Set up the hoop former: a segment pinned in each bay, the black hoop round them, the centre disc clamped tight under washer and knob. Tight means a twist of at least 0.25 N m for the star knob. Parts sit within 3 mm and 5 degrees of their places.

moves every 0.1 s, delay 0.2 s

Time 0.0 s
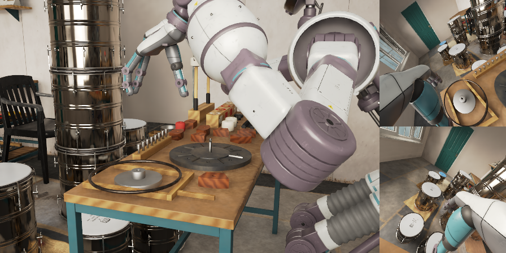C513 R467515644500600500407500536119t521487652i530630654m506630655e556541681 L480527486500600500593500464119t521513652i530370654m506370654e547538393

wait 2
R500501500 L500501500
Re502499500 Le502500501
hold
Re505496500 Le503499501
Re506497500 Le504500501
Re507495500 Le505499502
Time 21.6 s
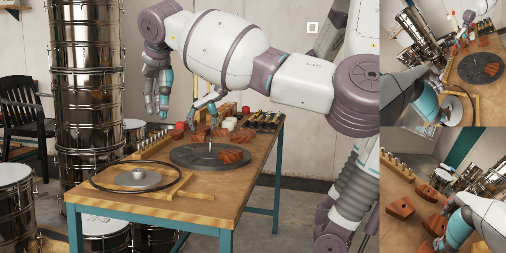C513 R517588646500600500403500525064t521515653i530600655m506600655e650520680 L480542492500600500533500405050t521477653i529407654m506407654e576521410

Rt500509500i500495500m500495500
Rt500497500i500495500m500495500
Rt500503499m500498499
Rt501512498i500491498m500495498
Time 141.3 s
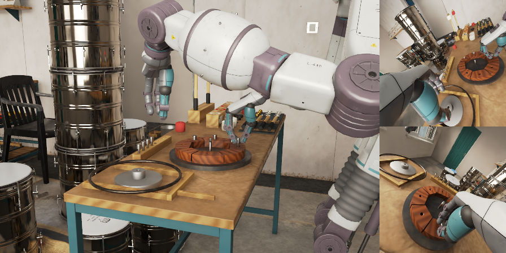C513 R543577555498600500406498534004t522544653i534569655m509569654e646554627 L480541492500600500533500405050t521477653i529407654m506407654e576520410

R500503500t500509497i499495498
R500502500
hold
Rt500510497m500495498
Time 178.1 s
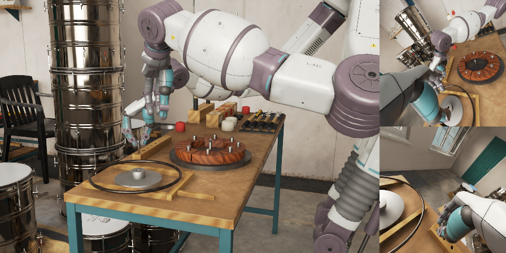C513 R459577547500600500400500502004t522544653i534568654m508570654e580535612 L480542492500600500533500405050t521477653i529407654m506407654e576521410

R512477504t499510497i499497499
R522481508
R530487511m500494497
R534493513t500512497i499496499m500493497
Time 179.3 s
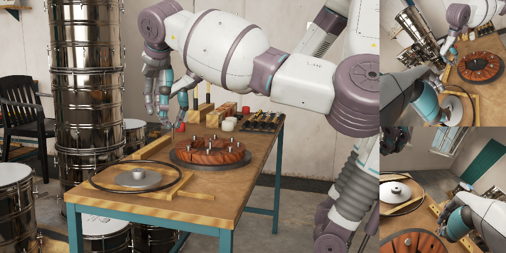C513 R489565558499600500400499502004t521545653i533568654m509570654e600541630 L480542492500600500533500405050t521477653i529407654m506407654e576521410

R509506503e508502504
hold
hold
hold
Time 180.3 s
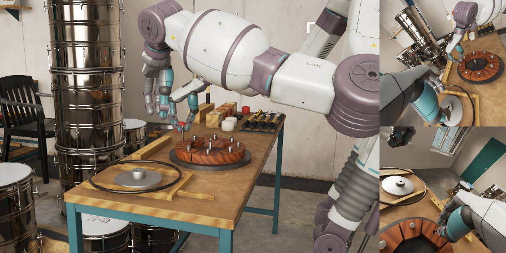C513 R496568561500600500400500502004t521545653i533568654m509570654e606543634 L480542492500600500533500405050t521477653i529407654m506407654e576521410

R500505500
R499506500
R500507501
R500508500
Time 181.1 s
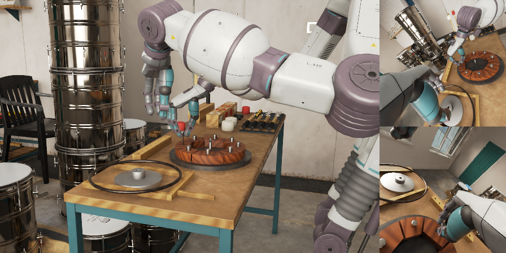C513 R495573560497600503400497502004t521545653i533568654m508570654e609544633 L480542492500600500533500405050t521477653i529407654m506407654e576521410

R500508500
R500507500
R500505501
R500504500
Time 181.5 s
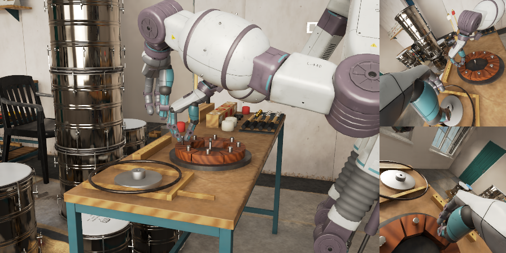C513 R495577560497600503400497502004t521545653i533568654m508570654e610545633 L480542492500600500533500405050t521477653i529407654m506407654e576521410

R500504500t498513496i499497499
hold
hold
hold
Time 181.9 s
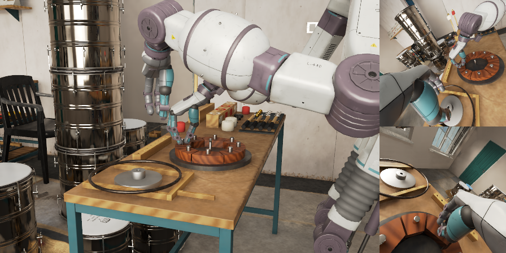C513 R496579561497600503400497502004t521545653i533568654m508570654e611545632 L480542492500600500533500405050t521477653i529407654m506407654e576521410

Lt500504501i501494502m500498501
Lt500515502i502487502m501489501
Lt500525501i503473501m502476501
Lt501527499i503473499m503473501
Lt501519498m503474499
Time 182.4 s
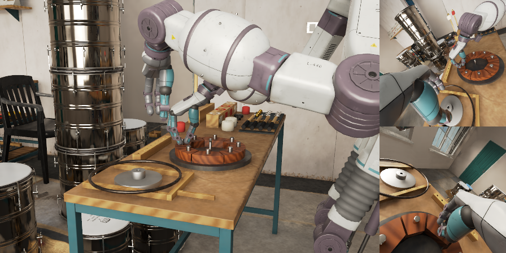C513 R496579561497600503400497502004t521545653i533568654m508570654e611545632 L481542492500600500533500405067t521486655i531397656m506400655e576521410

Rt498513496m500490495 Lt500514497i501490497
hold
hold
hold
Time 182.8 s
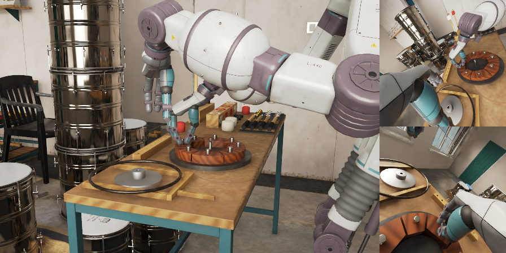C513 R496579561497600503400497502004t521545653i533568654m509570654e611545632 L481542492500600500533500405119t522511652i533373654m509371655e576521410

Rt499507498i500498500m500494498 L499501498500501501500t500492502i500506501m500503500
R500500500t500501500i500499500m500499500 L497503496501501501500t500488502i500510502m500506500
R500495500499500499500t500499500i500501500m500501500e496497503 L496505494503502501500t500486501i500512501m500510500
R500489500499500498500 L495507492504503501500t500488500i500512500m500511500
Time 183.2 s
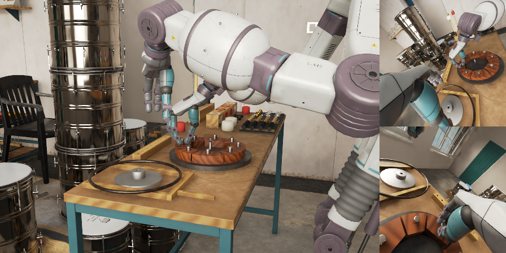C513 R495579561497600503400497502004t521544653i534568655m509570655e611545632 L480542491499600500532501405117t521510653i533374654m509371655e576521410

R497481499498497498500t500500499i500502499m500501499 L494508490504504501500t500490500i500510500m500511500
R496479496498494498500t500499500i500501500 L493510489504504501500t500490500i500510500m500511500
R491482495499489499500t500496500i499505500m500505500 L493511488505504501500t500490500i500510500m500511500
R488488492500485500500t500492500i500510500m500509500 L492511488505504501500t500489500i500511500m500511500
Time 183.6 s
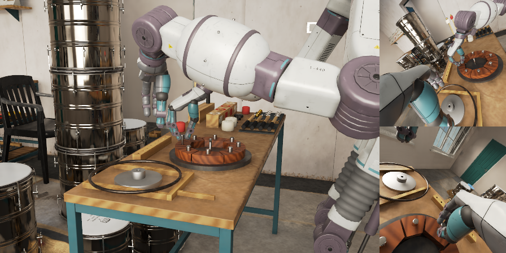C513 R495574560499600500400499499008t521542653i534570654m509572654e609544634 L478545488498600506528506404087t522495653i533389655m509385655e578521410

R487493491500482501500m500509500 L492511488505504502500t500490500i500511500m500511500
R487495490499482501500t500497500m500505500 L492511488505504502500t500491500i500511500m500511500e502507506
R487497491499482501500m500501500 L493513488505504501500t500492500i500511500m500511500
R487499491498482501500 L492513488505504501500t500492500i500511500m500511500
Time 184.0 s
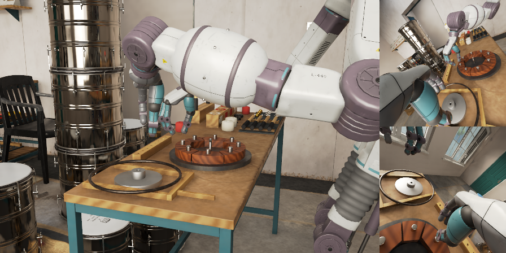C513 R490569557498600501403498478024t521535653i534579654m509580654e602539637 L475549483497599514522514403061t522482653i533403655m509399655e579523411

R487499491498482503500 L492512488505504501500t500491500i500511500m500511500
R488501491497482504500 L493512488504503501500t500490500i500506500m500511500
R490502491497482504500 L493512488504503501500t500490500i500506500m500511500
R489501493496482504500e489486512 L493512489505504501500t500496500i500505500m500506500
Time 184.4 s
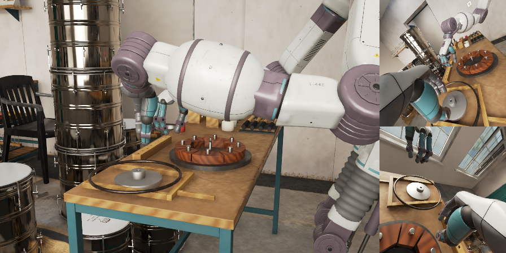C513 R485568553495600499412495454024t521536653i534580654m509581654e596534641 L471554479497598521516522404037t522472654i533416655m509413655e579525414

R489501493495483505500e490486511 L493513489505504500500t500496500m500504500
R488501493494483506500 L493514490504504500500t500498499i500502499m500502499
R489502492493484505500 L493514490504504500500t500491498i500504499m500505499
R489501493493484505500 L493513490504503501500t500498500i501500500m500501500
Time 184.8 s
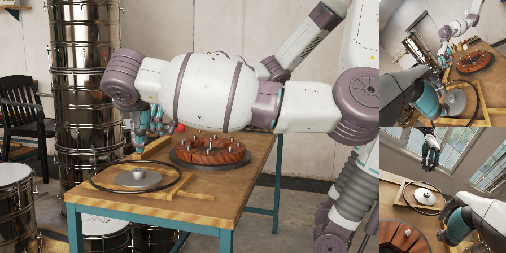C513 R480569549490599492426487434024t521536653i534580654m509580654e591529644 L469559474497596528510529405023t522465654i533422655m509421655e578526416

R489502493493484505500 L493513489504503501500t500496499i500502499m500502499
R488501494492484505500 L493514490504504500500t500502501i500498501m500498501
R488502494492484504500 L493514491504504500500i500498500m500498500
R487501494492483503500 L493514491504503500500
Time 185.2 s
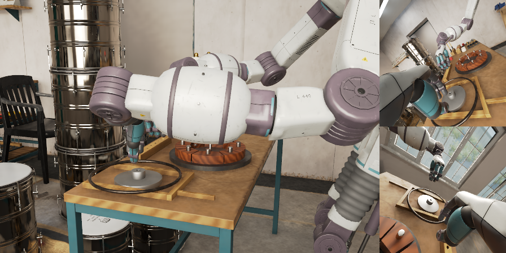C513 R476569546486597480445476420024t521536653i534581654m509580654e586524646 L466565470498594535505535406016t522460653i534424654m509424654e574527419

R487502493493483503500 L494515491504503500500m500499500
R487504492493483503500t500501500i500499500m500499500 L494515491504503500500
R487510492493483502500 L494514491504503500500
R487515492493484501500t500502500m500499500 L494514491503503500500
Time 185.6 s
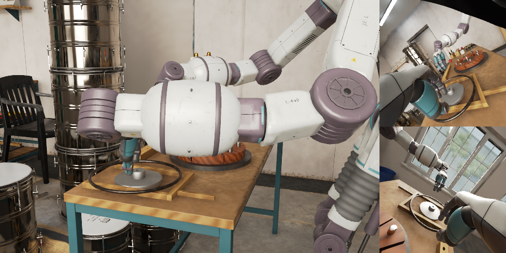C513 R471569542487594467467465413024t521536653i534580654m509580654e580522642 L463571467500591541500541409020t522462653i534422654m509422654e569527422

R489518492495486501500t501503499 L495513492503503500500
R490517494496488501500t501506499i500499500m500498500 L495511494502503500500
R492513496497490501500t500501500i500501500m500501500 L497508495501502500500
R495509497498493500500t500503500i500499500m500499500 L498506497501501500500
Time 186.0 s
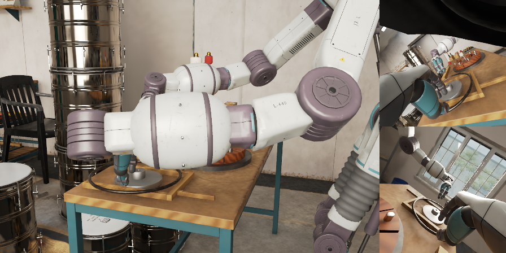C513 R466575539494590456487456411021t521538653i534580654m509579654e572523628 L461576464502589546497546411020t522462653i534422654m509421654e564527425

R498505498t500497500
R499501500500499500500t500498500
hold
R500500500
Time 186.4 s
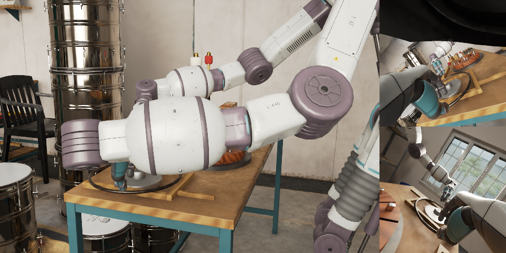C513 R464579537497588453495453412018t522540653i534579654m509578654e566520619 L460578463502588547495547412020t522462653i534422654m509421654e561526426

L500501499
R501503499 L499503500500501500500
R501505498500501500500 L498505502
R502508496500502500500 L498508505500502500500
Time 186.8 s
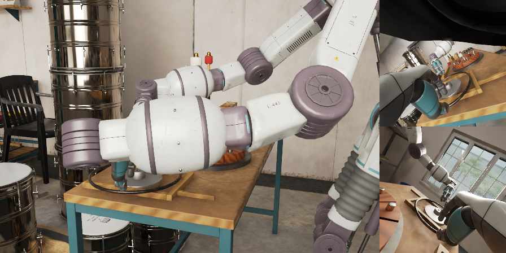C513 R464579537497588453495453412020t521538653i534579654m509578654e566520619 L460579463502588547495547412020t522462653i534422654m509421654e561526426

R502510495500503500500 L498511506500502500500
R502513493 L498513507500502500500
R502515492e500503494 L499514507
R501514492 L500514507
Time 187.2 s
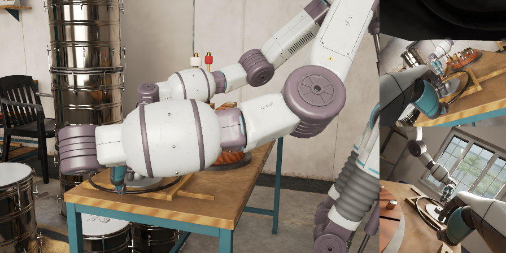C513 R465582536496588453492453412020t521538653i534579654m509578654e567522618 L459582465503588547493547412020t522462653i534422654m509421654e558526428

R500512495 L500512506
R500508496 L500508505
R500506497 L501505503
L501503502
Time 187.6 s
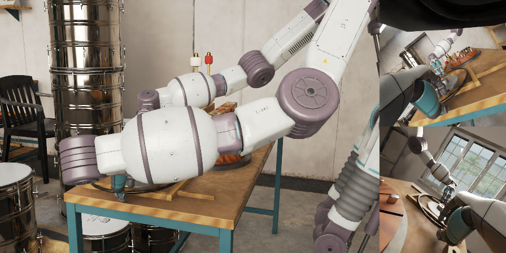C513 R465587533496588453492453412020t521538653i534579654m509578654e567523615 L459587467504588547492547412020t522462653i534422654m509421654e557528431

R500502499 Lt500501500
hold
Rm500499500 Lt500499500m500502500
Rt500503500i500496500m500495500 Lt500496500i500504500m500505500
hold
